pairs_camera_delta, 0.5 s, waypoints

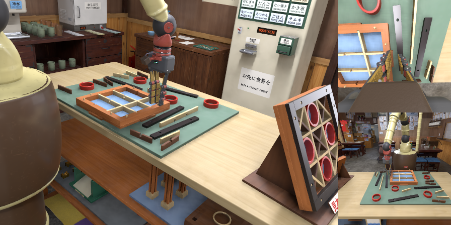R -44 -51 1093, -10 90 43, 76 35 -55, 22. Base. Camera 507, 8 -90 -42

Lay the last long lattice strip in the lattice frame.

position x=+65 y=+34 z=-10 rotation rx=-0.4 ry=+0.4 rz=-0.9 | base forward=+0 left=+0 turn_left=+0.0
